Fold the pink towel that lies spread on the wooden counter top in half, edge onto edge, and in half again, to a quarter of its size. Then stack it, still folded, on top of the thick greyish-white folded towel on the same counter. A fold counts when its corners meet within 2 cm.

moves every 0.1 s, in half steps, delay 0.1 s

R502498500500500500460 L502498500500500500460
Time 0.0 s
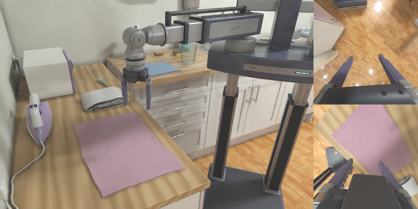C528 R481604443500600500405500532080e503541456 L611604308500600500595500468080e619541332

R500498502500502500500 L498498504
R501498506498506498500 L493498511500498500500
R500498514496514498500 L481498524502494502500
R499498522496524496500 L468498538504492504500
R496498531496534496500 L452498556506488503500
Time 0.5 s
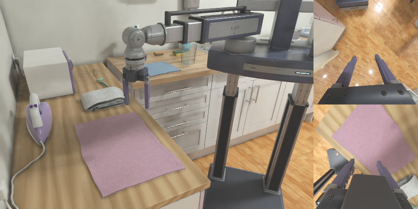C528 R481604445501600498408502540061e502541459 L608604312499600502596502471049e617541335

R495496539493544495500 L438498574508484503500
R493496547491552493500 L426496587511482505500
R492496553491558489500 L419496596513480507500
R492494553490560487500 L415496601513478505500
R492494553492562487500 L413494603515478504500
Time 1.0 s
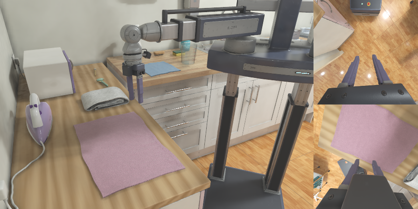C528 R479603456506599490434511574040e499541472 L590603332495599510599507486040e604541349

R492494555492562487500 L411494603515478504500
R492494555494562485500 L411494603515478504500
R492492555494562483500 L413492603515478504500
R490492556496562482500 L413492603515478504500
R492492555496562480500 L413492603515478504500
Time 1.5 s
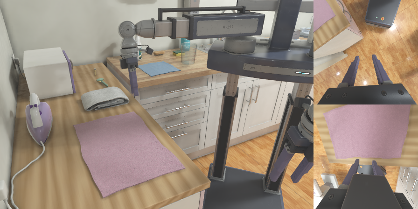C528 R477602471511597479487522597040e495541488 L566602360489597521599510507040e590541366

R492490555496560480500 L413490601514478502500
R492490555497560478500 L413490601516478502500
R492488555497558478500 L413488601516478502500
R492490553499558476500 L413488601516480502500
R492488553499558476500 L415488601516480500500
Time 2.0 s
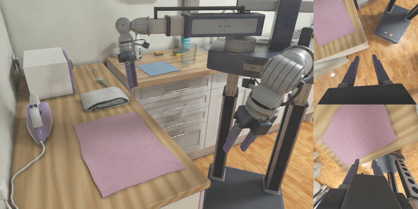C528 R475600483516594471534523591040e490541503 L547600382484594529597509524040e575541382

R492488553499560474500 L413488603516480500500
R492486555501558472500 L413486601516478500500
R494486553501554472500 L417486596516480500500
R494488549501550474500 L424486590516482500500
R497488541501544478500 L435488578514484500500
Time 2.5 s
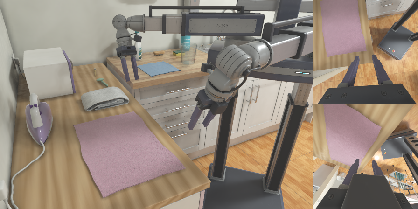C528 R472597496521590461576510565040e485541518 L527597406480590538591503541040e559541398

R496490533502536482500 L449488562510488501500
R499490522502526486500 L463490545508490499500
R500492514501516490500 L475492531506494499500
R501496508501508494500 L488496516
hold
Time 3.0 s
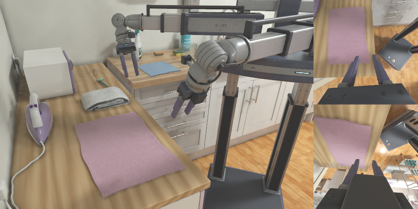C528 R472596501523588458588500548040e483541524 L518596417478588542588500547040e553541404

L500498500
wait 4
R504496498
hold
hold
hold
R502498498
R502504498e500508500 L502504500e500508500
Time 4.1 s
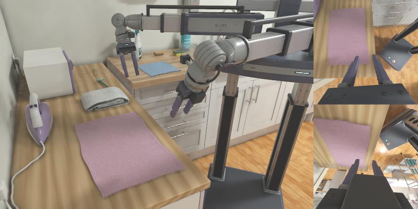C528 R472596501523588458588500548040e483541524 L517596417477588542588500547040e553541405

R502514498e500518502 L502516500e500518500
R502528500e500532502 L502530500e500532500
R502542500e500542500 L502542498e500542500
R502552500e502548498 L502554498e498548502
R502562498e505550493 L502562498e497550506
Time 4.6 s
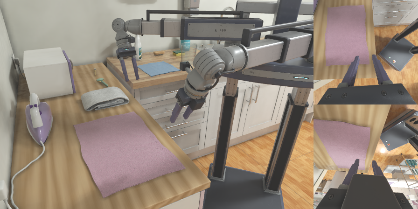C528 R472604501523588458588500548040e483548524 L517604417478588542588500547040e553548405

R502558498498500500500e504550496 L502558500e497550506
R502556500e502550498 L502558500e498550504
R502554500e500550502 L502556500e500550500
R502556500e500550498 L502558500e500550502
R502556498e500550498 L502556500e500550500
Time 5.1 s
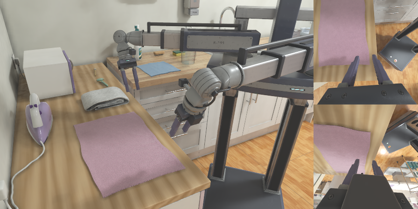C528 R472618501522589459588500548040e483561524 L517618417478589541588500547040e552561405

R502558500e500550498 L502558500e498550502
R502556500e500550500 L502556498e500550500
R502556500e500550500 L502556498e500550500
R502554498e500550500 L502556498e500550500
R502556498e500550498 L502556500e500550500
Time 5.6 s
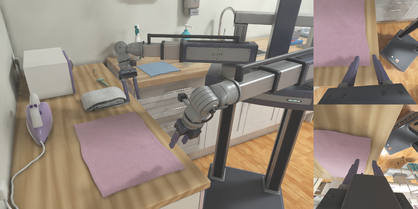C528 R472629501522588459588500548040e483573524 L517629417478589541588500547040e552573405

R502556500e500550498 L502556500e500550500
R502554500e500550500 L502554500e500550500
R502548500e496550504 L502548500e502550496
R502536500e495542505 L502536500e503542494
R500520500e496526504 L502522498e502526496
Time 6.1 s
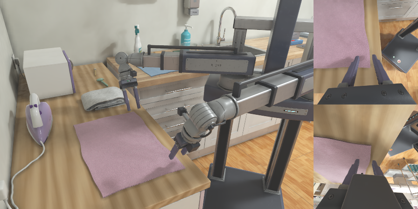C528 R472641501523588458588500548040e483586524 L518641417477588542588500547040e553586405

hold
R502498500
hold
hold
hold
R502500498502500502500 L500500500
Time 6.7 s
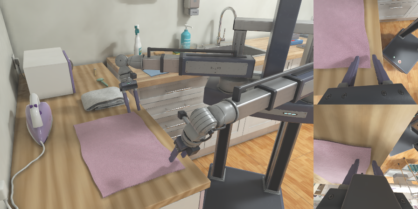C528 R472642501523588458588500548040e483587524 L518642417477588542588500547040e553587404

R502504500506500503500 L500504500496500496500
R502508500509500505500 L502508500491498495500
R500508500511500505500 L502510500487498493500
R500510500513500507500 L502510500487500493500
R502510500513500507500 L500510498487500493500
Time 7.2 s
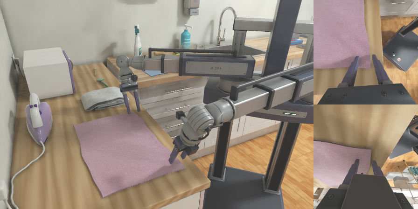C528 R472644501520591464588500548040e485587521 L517644417481591536588500548040e551587408

R502510500513500509500 L500512498487500493500
R502510498515500508500 L502512500485498492500
R502510498515500508500 L502510500485500492500
R502506500513500507500 L502508500487500493500
R502504500511500507500 L500506498489500495500
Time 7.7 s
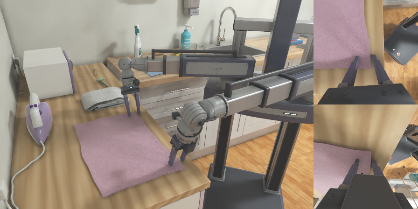C528 R472647501514596475588500548040e488587516 L517647417487596525588500548040e548587414

R502504500509500505500 L502504500489500495500
R502504500511500505500 L502504498489500493500
R502496498498500498500 L502498498502500502500
hold
hold
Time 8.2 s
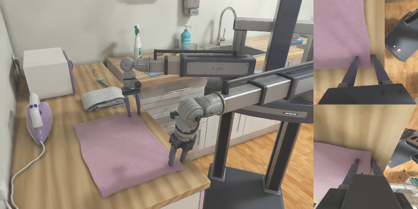C528 R472647501512596477588500548040e489587515 L517647417487597522588501548040e548587415

L500498500
hold
hold
R498498498502500500488 L498498498502500498488
R496498496502500500475 L496498496500500498475
R493498495 L493498495
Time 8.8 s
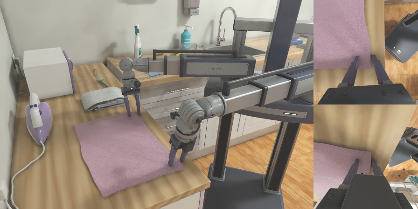C528 R471647501512597477588500548038e489587514 L517647416488597522588500548031e547587415

R493498495500500500460 L493498495500500500464
R493498495 L496498496
R495498495 L496498496
R495498495 L496498496
R495498495 L495498495
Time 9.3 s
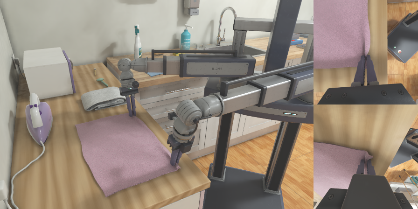C528 R470647500512597477588500548005e487587513 L515647416487597522588500548005e545587414

R493500495 L493500495
R493498495 L493498495502500500500
R493494495494500497500 L493494495506500503500
R493488495487500493500 L493490495513500509500
R493480493477500489500 L493480495524500515500
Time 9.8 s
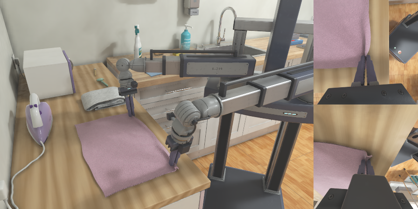C528 R468647499514595474588500548005e484587514 L513647415486596525588500548004e544587412

R493470491470500483500 L491470495530500519500
R489462489466500482500 L485462494535500520500
R482456486464500482500 L479458490535500520500
R472452481462502486500 L470452483535500520500
R459450477463502490500 L459450475533500520500
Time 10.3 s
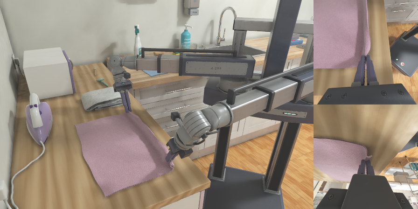C528 R464638496526582449588502547004e473587525 L509638413472582549587501549004e547587397

R437450465465502492500 L439452461530500519500
R420456455471502493500 L420456453526500515500
R414466450479502494500 L414466450517500510500
R422476455487502495500 L422478457511500507500
R444484466 L446486468
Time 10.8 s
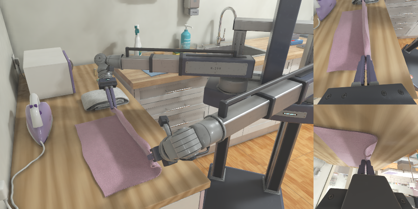C528 R446630487529568433589506545004e453587526 L491630403464568563587501549004e534587379

R465492480 L465492480
R485496492 L485496490
R496496496
hold
hold
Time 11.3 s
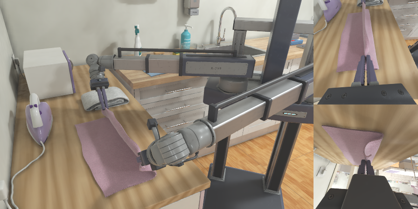C528 R441629484529567432589507545004e448587524 L486629400463568564587502549004e530587376

hold
hold
hold
R502496502 L504496500
hold
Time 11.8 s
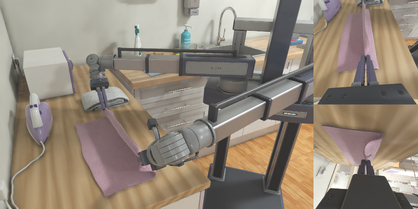C528 R441629484529568432589507545004e449587524 L486629400463568564587502549004e530587376

hold
R500496502
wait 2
R502496500
hold
R496498496 L498498496
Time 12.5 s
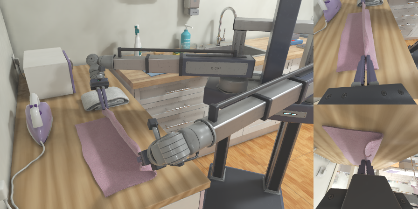C528 R441629484529567432589507545004e449587524 L487629400463568564587502549004e530587376

R481500492502500502500 L485502492
R458508485506500503500 L462510482494500497500
R429520476513500509500 L434522473487500493500
R416530470520498512500 L422532469477498493500
R420536471526500513500 L426538468468494498500
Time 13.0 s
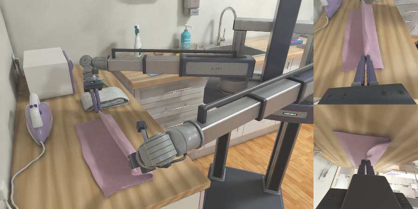C528 R429633480527573438589507546004e438587518 L475633396465574558587502549004e518587375

R435536475528500513500 L441538475462492500500
R452536482530502513500 L455536481458490501500
R462532486528500513500 L466532486461492497500
R475526491526500513500 L477526491467494494500
R481518494519500510500 L483518494475496493500
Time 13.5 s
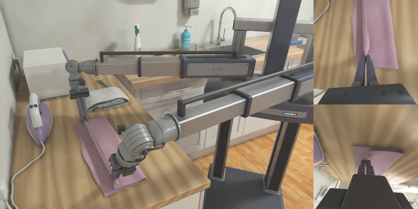C528 R417642475519588456588505547004e431587504 L464642392464588532584516551004e508587385

R492510497515500506500 L491510495483498494500
R494504499509500505536 L496504496491500495536
R498498498 L498500498
R498496496498500500500 L498496498500500500500
R498492496496500498500 L498494498502500504500
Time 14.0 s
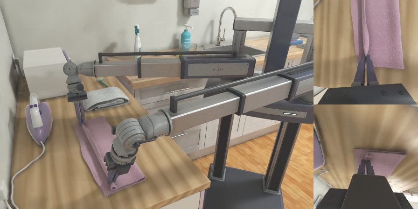C528 R415644475516591462588505548014e431587500 L462644391467591525585517551007e505587388

R498486498492500497500 L498488496505500509500
R500480500484498498500 L500480498510500513500
R502470500474492503500 L504470500514500520500
R504464498467488512500 L508456501521500528500
R511464489467482524500 L514450498524500529500
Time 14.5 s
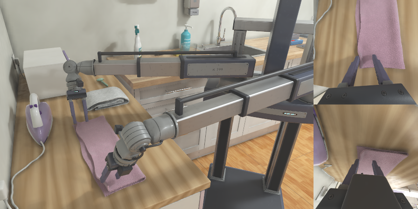C528 R415639474516583446585517551040e430587507 L463638391454582535581524553040e511587384

R523474471474480535500 L522456497521500524500
R538482449483478544500 L530466498516502516500
R548488432489480548500 L542472499513502511500
R555490423496480549500 L554476498513502507500
R559492417500480548500 L566480496513502505500
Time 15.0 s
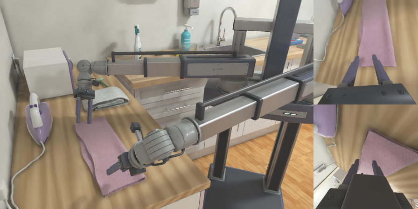C528 R423636462499579438565548559040e449587502 L470632390446571544579526555040e525587378

R562494412504480550500 L572482496512504503500
R562494412506480550500 L576484495512504501500
R564494410510480547500 L576486497512504499500
R564494410514480547500 L580488497510504499500
R566494410518478546500 L580488497510504497500
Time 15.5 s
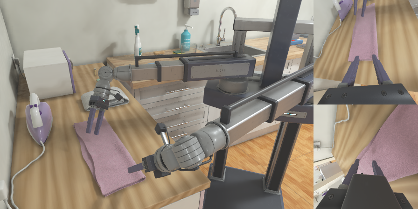C528 R438636441477578441531563572040e476587483 L488629389447566552581521555040e541587373

R566494412519478544500 L582490494510504497500
R564494412523478542500 L580490495509506495500
R560496414525478539500 L582492494509506495500
R559498417529476539500 L582494496507506493500
R559500419530474535500 L586496496507504493500
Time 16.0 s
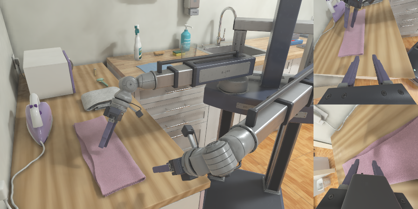C528 R452636420461578451495551586040e499587462 L507627388451564559583514554040e556587369

R559502419534474532500 L588494496507504493500
R557504421536474528500 L590494495509506493500
R557506419537472524500 L590494495509506493500
R557510421539472520500 L590496495507506491500
R552510427536474516500 L586496496507506491500
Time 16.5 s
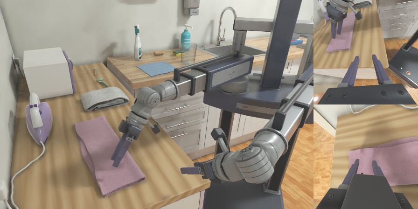C528 R466637400452581465466520592040e514587439 L528626387457563565586506551040e571587366

R545508438531476510500 L574498497505504493500
R535506452523480505500 L558498497503504494500
R524504467516486502500 L540498499
R514502482508492501500 L524498499502502498500
hold
